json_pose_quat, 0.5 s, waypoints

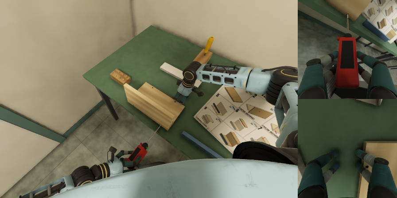R 468 -286 16, 0 0 -100, -64 77 0, 40, tips 19 -28 131, 19 27 131, -19 27 131, -19 -28 131. L 205 31 10, 20 -81 -56, -64 -54 55, 34, tips 18 25 130, 19 -25 130, -19 -25 131, -19 25 131. Base. Head -12 59. Camera 119 -15 667, 50 -11 -86, -21 -98 0
{"right": {"position": [0.468, -0.286, 0.016], "rotation": [0.000, 0.342, -0.940, -0.002], "gripper": 0.040, "thumb": [0.019, -0.028, 0.131], "index": [0.019, 0.027, 0.131], "middle": [-0.019, 0.027, 0.131], "ring": [-0.019, -0.028, 0.131]}, "left": {"position": [0.205, 0.031, 0.010], "rotation": [0.402, 0.842, -0.265, 0.243], "gripper": 0.034, "thumb": [0.018, 0.025, 0.130], "index": [0.019, -0.025, 0.130], "middle": [-0.019, -0.025, 0.131], "ring": [-0.019, 0.025, 0.131]}, "base": [0.000, 0.000, 0.000], "head": [-0.214, 1.028]}

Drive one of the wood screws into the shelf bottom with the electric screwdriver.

{"right": {"position": [0.466, -0.285, 0.016], "rotation": [0.001, 0.346, -0.938, -0.002], "gripper": 0.043, "index": [0.019, 0.031, 0.132], "middle": [-0.019, 0.031, 0.131], "ring": [-0.019, -0.029, 0.131]}, "left": {"position": [0.214, 0.021, 0.011], "rotation": [0.398, 0.843, -0.267, 0.245], "gripper": 0.021, "thumb": [0.018, -0.009, 0.115], "index": [0.020, 0.026, 0.092], "middle": [-0.018, 0.025, 0.092], "ring": [-0.018, -0.025, 0.096]}, "base": [0.000, 0.000, 0.001]}
